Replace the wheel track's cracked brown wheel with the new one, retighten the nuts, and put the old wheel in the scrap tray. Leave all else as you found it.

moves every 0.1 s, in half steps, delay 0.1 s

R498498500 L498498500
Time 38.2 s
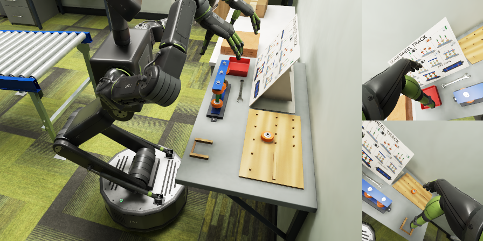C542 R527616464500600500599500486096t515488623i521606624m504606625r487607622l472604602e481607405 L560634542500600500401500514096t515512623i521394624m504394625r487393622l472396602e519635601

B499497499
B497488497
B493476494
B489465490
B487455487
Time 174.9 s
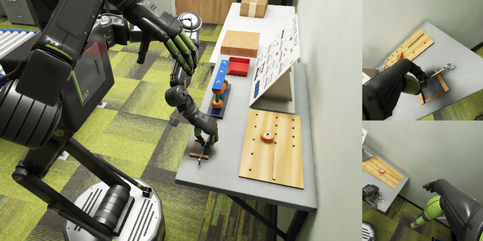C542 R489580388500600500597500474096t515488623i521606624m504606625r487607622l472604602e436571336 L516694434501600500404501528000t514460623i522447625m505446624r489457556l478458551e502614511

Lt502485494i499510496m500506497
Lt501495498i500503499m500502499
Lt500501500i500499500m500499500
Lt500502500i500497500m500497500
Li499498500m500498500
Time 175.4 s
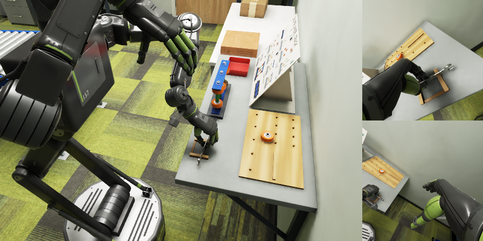C542 R489580388500600500597500474096t515488623i521606624m504606625r487607622l472604602e436571336 L516694434501600500404501528001t514462624i523446625m505445625r489457556l478458551e502614510

hold
hold
hold
Lt500506500i500493500m500495500r500500501l500500501
Lt501508500i501491500m500492500r501503503l500501504
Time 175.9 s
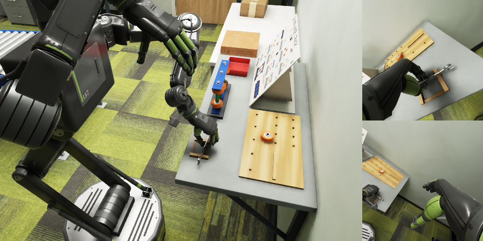C542 R489580388500600500597500474096t515488623i521606624m504606625r487607622l472604602e436571336 L516694434501600500404501528004t514463623i522444625m505443625r489457556l478458551e502614510

Lm501493500r500502506l500501503
Lt501504501r500500505l501502505
Li501498500r500500503l501500503
Li501499500r500500502l500500503
Lr500500502l500500502
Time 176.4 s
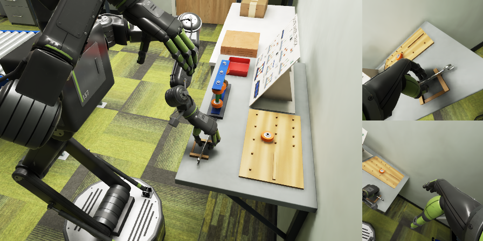C542 R489580388500600500597500474096t515488623i521606624m504606625r487607622l472604602e436571336 L516694434501600500404501528021t515471624i523435625m506435625r490459562l478460556e502614510

Lr500500502
Lr500500502
L500496502l501500501
Re498500500 L500478502r500500502e500482502
L498456502500502500500e501468508
L499440504500514500500l500501501e496454524
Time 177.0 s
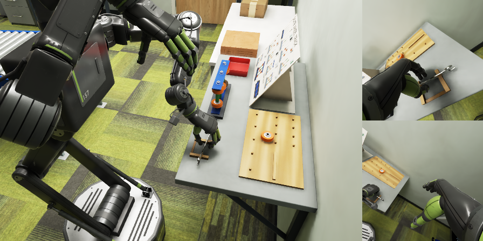C542 R489580388500600500597500474096t515488623i521606624m504606625r487607622l472604602e436571336 L516691434501600500404501528022t515472624i524435625m506435625r490459566l479460559e502613511

L501430504500530500500
L501422506500548500500
L501414508500560502500
L503408509502564502500
L501406508502564502500
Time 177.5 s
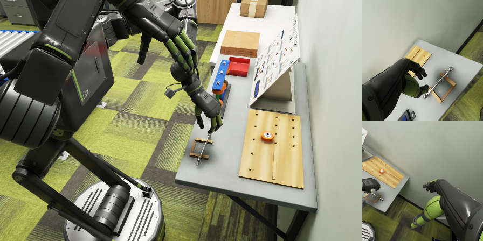C542 R489580388500600500597500474096t515488623i521606624m504606625r487607622l472604602e435570336 L516671435500600500422500562022t515472624i524435625m506435625r490459566l478461560e498599522

L501410506500562500500
L499414506500560500500
L497442504500540500500e483476517
L498476502498518502500
L498496502500504502500
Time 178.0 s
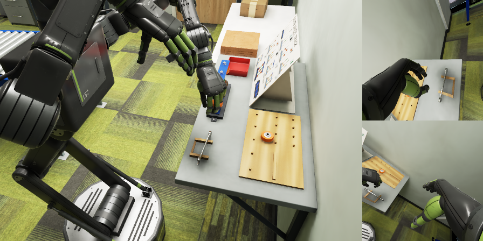C542 R489580388500600500597500474096t515488623i521606624m504606625r487607622l472604602e435571336 L516652437501600500459500591022t515471624i524435625m506435625r490459566l478461560e491587531

hold
hold
hold
B500506500
B500517499
B501530499
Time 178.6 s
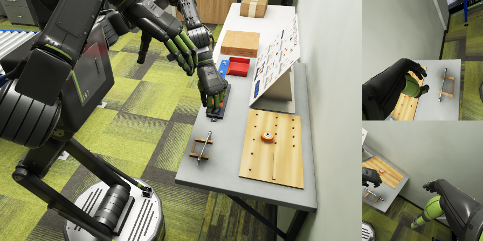C542 R489580388500600500597500474096t515488623i521606624m504606625r487607622l472604602e436571337 L516651437500600500459500591022t515471624i524435625m506435625r490459566l478461560e491587532

B501542499
B501550499
B501554498
B501554498
B501549498
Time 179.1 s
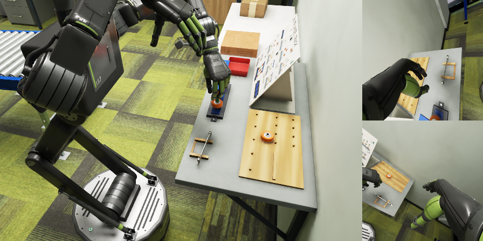C542 R495580411500600500596500474096t515488623i521606624m504606625r487607622l472604602e442570359 L523652459500600500459500591022t515472624i524435625m506435625r490459566l478461560e498587554

B501540499
B501529499
B500516499
hold
hold
